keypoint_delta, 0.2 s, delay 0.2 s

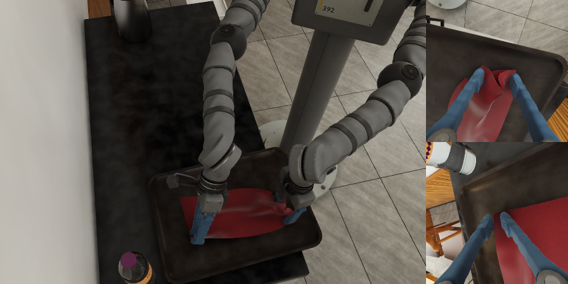R -39 928 294, -22 86 -47, -17 44 88, 14. L 198 940 373, -4 100 -1, 31 0 -95, 50. Camera 1865, 0 85 53, 100 0 0

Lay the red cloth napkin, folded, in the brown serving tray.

R505455525525504501528502493 L497506501508499495510501505
